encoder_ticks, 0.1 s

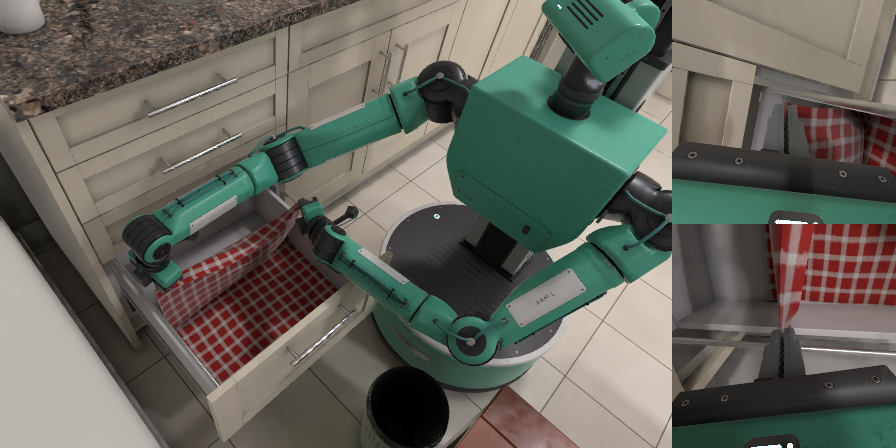R joints 57 32 -39 55 42 -97 -3, 736 -447 424, -1 -13 -99, -17 98 -13, 2. L joints 48 -14 -87 71 102 -34 41, 326 -418 442, -38 -87 -33, -4 37 -93, 2. Torso joints 224. Camera 911 163 1353, -51 -40 -76, -71 70 11
2692,2414,1603,2672,2523,939,2013,2,2592,1883,1064,2861,3204,1663,2512,2,224

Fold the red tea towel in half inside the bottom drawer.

2632,2423,1603,2762,2480,998,2102,0,2609,1888,1054,2845,3220,1598,2511,0,224
